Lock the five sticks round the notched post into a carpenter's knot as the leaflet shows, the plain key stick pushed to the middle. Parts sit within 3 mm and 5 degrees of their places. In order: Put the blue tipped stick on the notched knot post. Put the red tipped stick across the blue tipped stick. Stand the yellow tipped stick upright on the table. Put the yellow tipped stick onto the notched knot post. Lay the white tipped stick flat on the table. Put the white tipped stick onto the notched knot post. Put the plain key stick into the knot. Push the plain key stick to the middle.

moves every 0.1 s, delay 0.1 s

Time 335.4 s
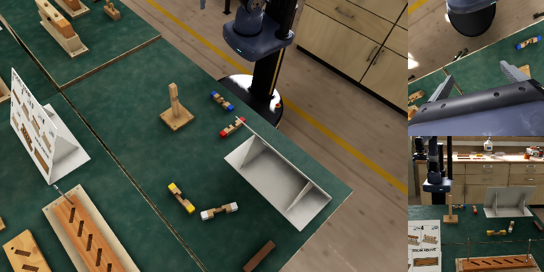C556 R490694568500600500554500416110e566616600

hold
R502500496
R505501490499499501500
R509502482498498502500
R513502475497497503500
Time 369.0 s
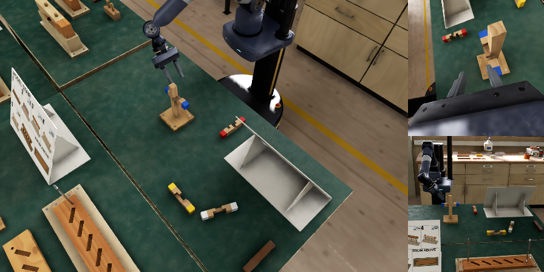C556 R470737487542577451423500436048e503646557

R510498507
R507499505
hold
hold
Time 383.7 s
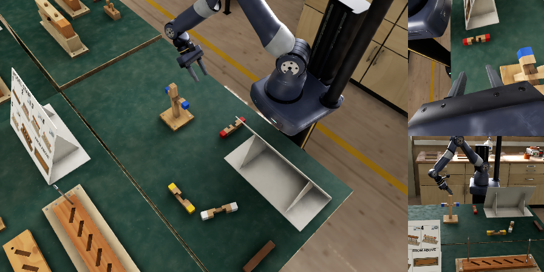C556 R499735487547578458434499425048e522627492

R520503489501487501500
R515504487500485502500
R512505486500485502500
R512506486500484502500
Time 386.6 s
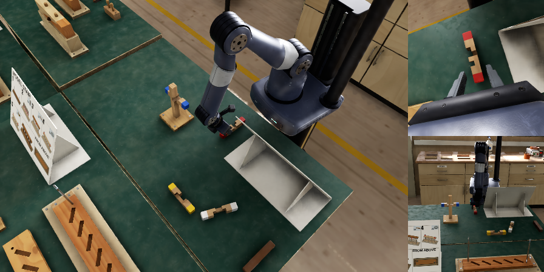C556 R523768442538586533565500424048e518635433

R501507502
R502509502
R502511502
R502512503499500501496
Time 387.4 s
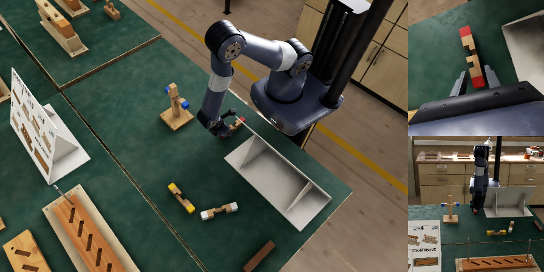C556 R525776444538587532565500424041e514642431

R501502501
hold
R501500501500500500460
hold
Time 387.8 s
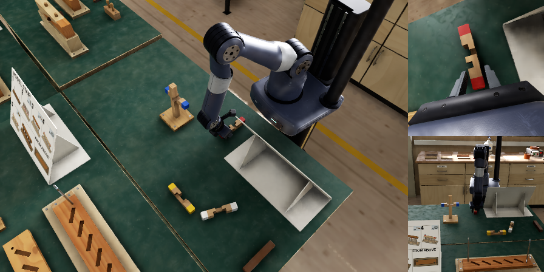C556 R525778444538587532565500424041e514643431

hold
hold
hold
hold
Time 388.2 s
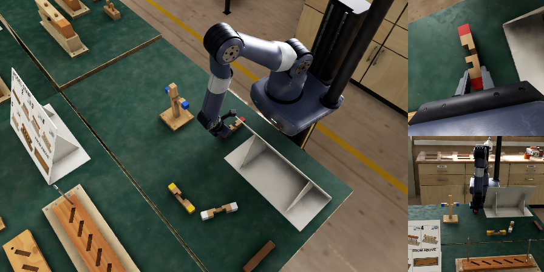C556 R525778444538587532565500424025e514643431

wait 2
R500498501
R499496502500501500500
R499494503
R499492503500502500500
R499490504500503500500
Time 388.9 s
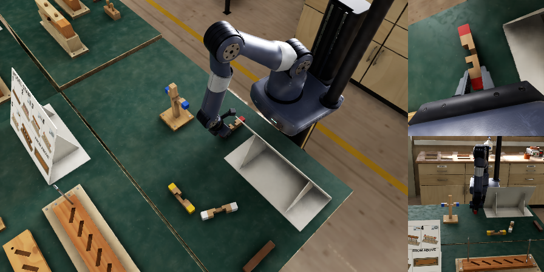C556 R524777445538587532564500423025e514642432

R498490505500503500500
R498490504500502499500
R499491503500502499500
R499493503500502500500
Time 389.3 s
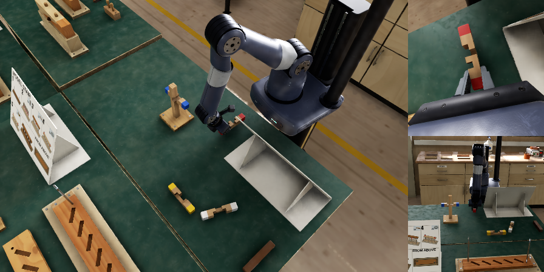C556 R524772446540587530561500421025e515639435

R500495503
hold
R500499500
hold
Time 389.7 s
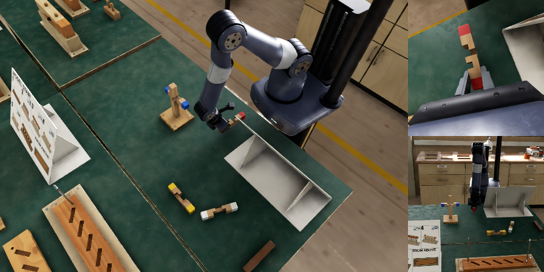C556 R523770447540587529559500420025e515637437

hold
R500497503500503500500
R499495505500507500500
R498492508500510500500
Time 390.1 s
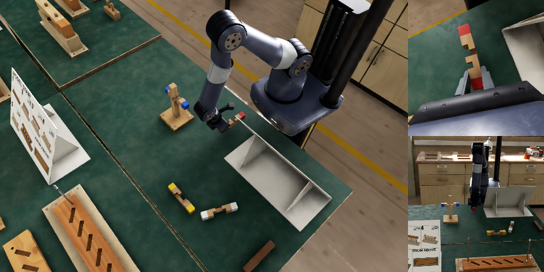C556 R523770447541587529558500419025e515636437

R497490510500513500500
R496488512500517500500
R496487513500519500500
R495486513500519500500
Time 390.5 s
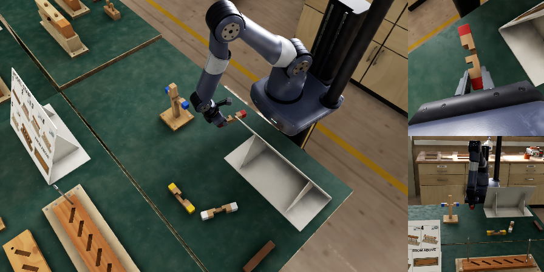C556 R522766451546587520541500409025e515633446

R495486513500519500500
R495486513500519500500
R495486514500520500500
R495486514500519500500
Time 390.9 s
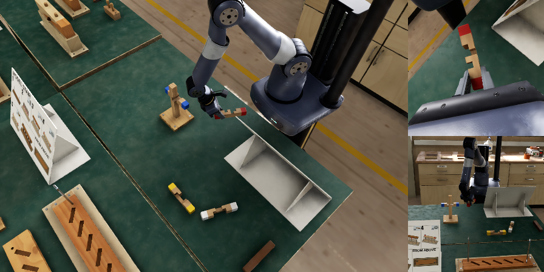C556 R519760457549587506512500401025e516629457

R495486513500519500500
R494487513500519500500
R494488513500519499500
R494489512500520499500
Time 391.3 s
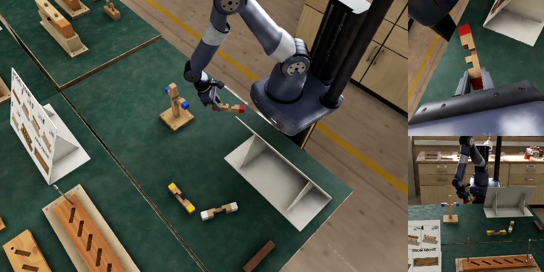C556 R517754462549587491483500401025e519625468

R494490511500520500500
R494491512500519500500
R495492512500519500500
R494493512500519500500
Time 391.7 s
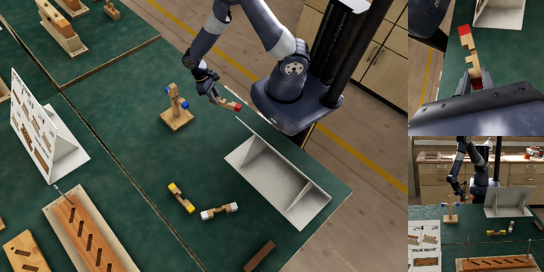C556 R514750468545587477455500411025e522622476

R494493512500519500500
R494492512500519500500
R495492512500520500500
R495492513500520500500
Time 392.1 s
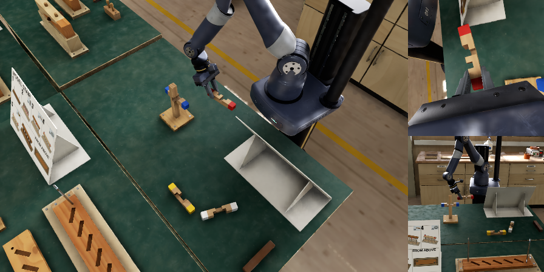C556 R511747473536587465431500428025e526620483

R494492513500519500500
R493492513500519500500
R493493512500520500500
R492492513500520500500
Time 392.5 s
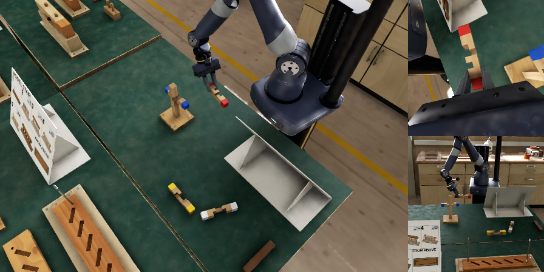C556 R508743479524586456413500451025e531618489

R492492513500519500500
R491493513500519500500
R490494513500520500500
R487494512500519500500
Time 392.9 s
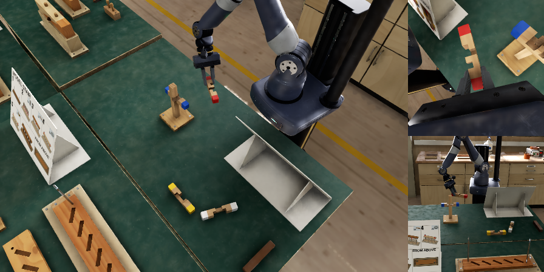C556 R505740484510586451402500479025e535616493

R486494511500519500500
R485494511500519500500
R484495512500520500500
R483496512500520500500
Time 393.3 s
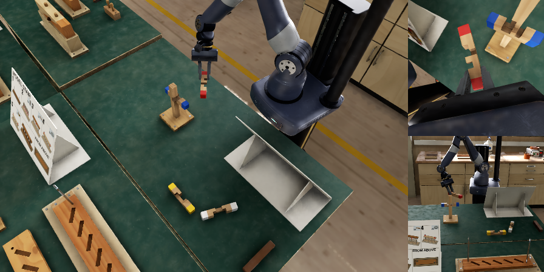C556 R499738490496586450400500509025e539615495

R483495512500519501500
R484495512500519501500
R484495512500520500500
R484495511500519500500
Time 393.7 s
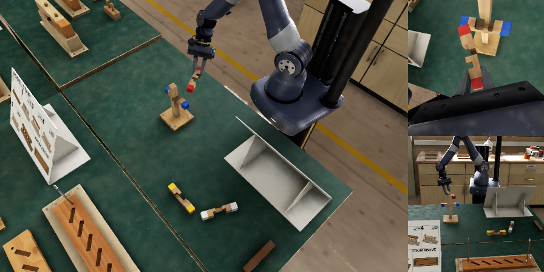C556 R491736495481586453407500538025e540614497

R483495509500518500500
R482497502500517500500
R480499494500515500500
R478502483500512500500
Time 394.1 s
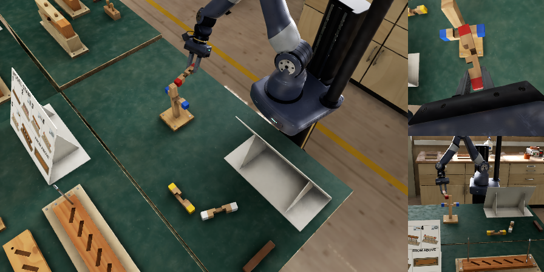C556 R484734499469586460421500562025e541614496

R477503475500509500500
R478503472500507500500
R481503474501506501500
R485503480500504501500
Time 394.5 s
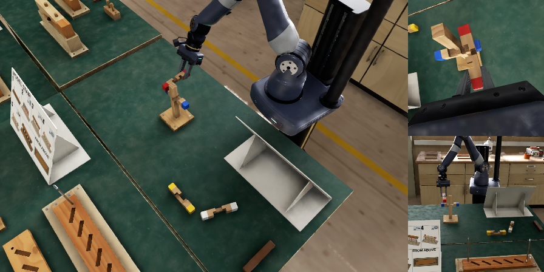C556 R474736489464587465431501573025e537614490

R490502486500503500500
R495500493
hold
hold
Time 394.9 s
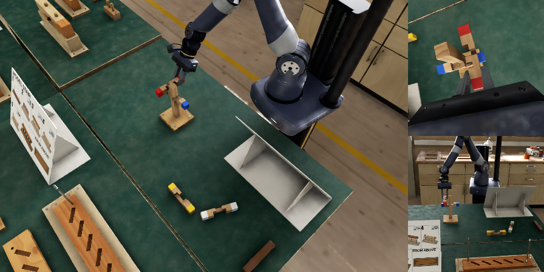C556 R469737483462587468435500576025e534615486

hold
hold
hold
R501500500
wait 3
R501500498
R502501497
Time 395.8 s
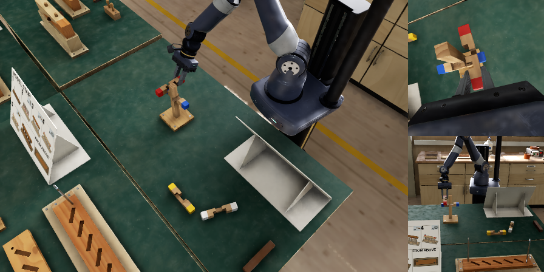C556 R469737483462587468435500576025e534615486

R503502496
R504502496
R504502495
R504502495
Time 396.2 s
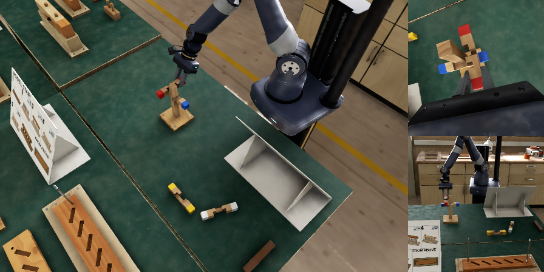C556 R470738481462587468435500576025e534615485

R503502496
R502501498
hold
hold
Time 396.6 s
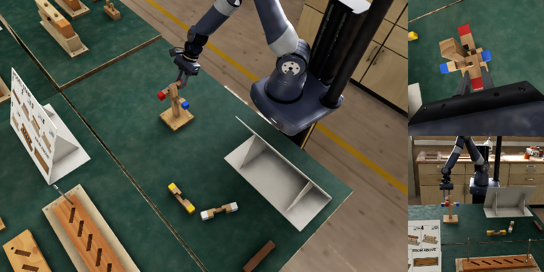C556 R471739480462587468435500576025e534615485

hold
R501500499
hold
R502499499
R502499499
hold
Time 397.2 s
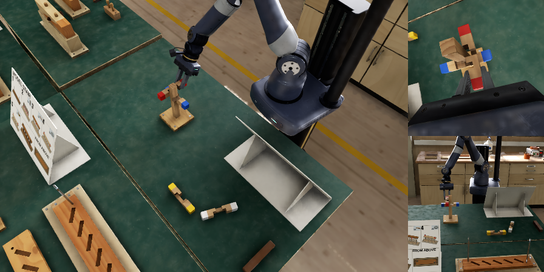C556 R471739480462587468435500576025e534615485

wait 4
R502500498
hold
R502500499
hold
hold
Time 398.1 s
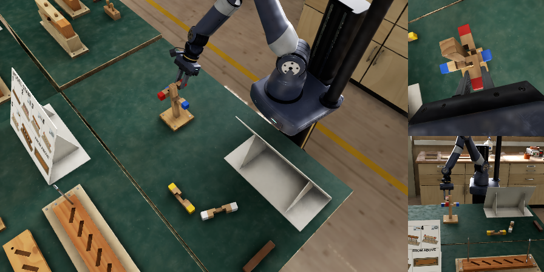C556 R471739480462587468436500577025e534615484

hold
R501499499
hold
R501499499
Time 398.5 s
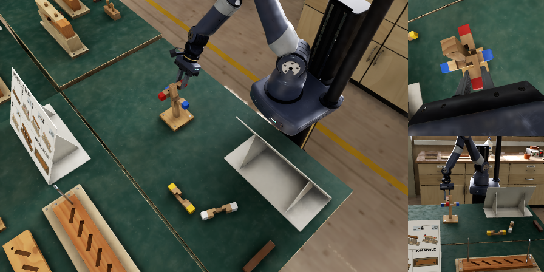C556 R472739479462587468435500576025e534615484

R501499499
R501499499
R501499499
R501500499
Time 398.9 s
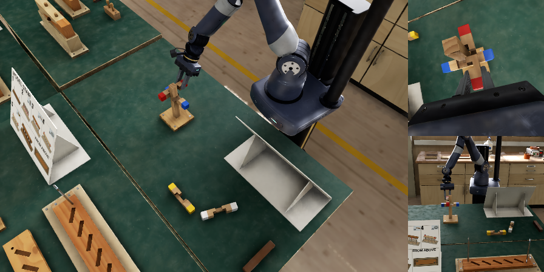C556 R472739479462587468435500576025e534615484

R501500499
hold
hold
R501499499
R502500499
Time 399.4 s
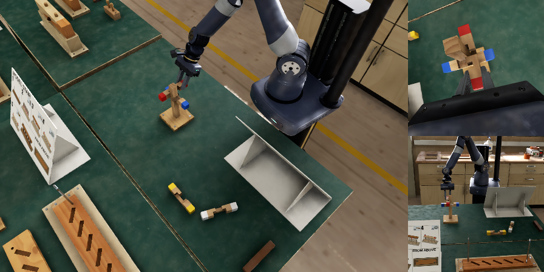C556 R472739478462587468435500576025e534615484

R502501498
R502501498
R502500498
R502500498
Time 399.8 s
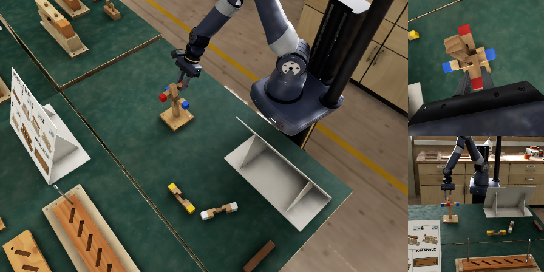C556 R473739478462587468435500576025e534615484

hold
R501500500
hold
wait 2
R500501500
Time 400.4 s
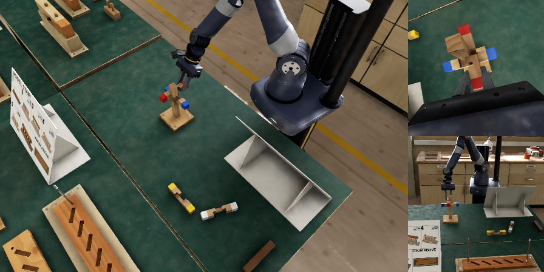C556 R473740477462587468435500576025e534615484

hold
R500501500
R501501500
R501501500
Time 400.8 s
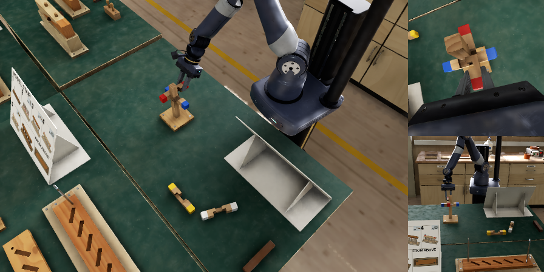C556 R473740477462587468435500576025e533615484

R501501500
hold
hold
R500501500
hold
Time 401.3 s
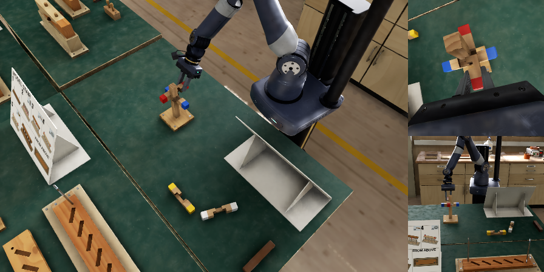C556 R473741477462587468435500576025e533615484

hold
R501500500
R501501500
hold
